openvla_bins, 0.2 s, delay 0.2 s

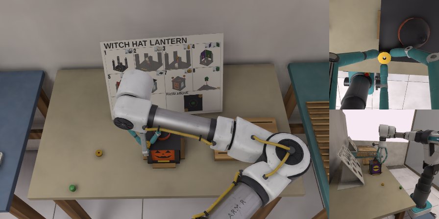R -57 111 1027, 5 55 83, 90 35 -28, 24, tips 0 -18 199, 17 9 199, -16 9 199. Base. Camera 1048, -4 -55 -83

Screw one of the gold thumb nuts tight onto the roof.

128 128 128 131 164 182 9 128 131 127 124 126 126 131 126 126 128 128 128
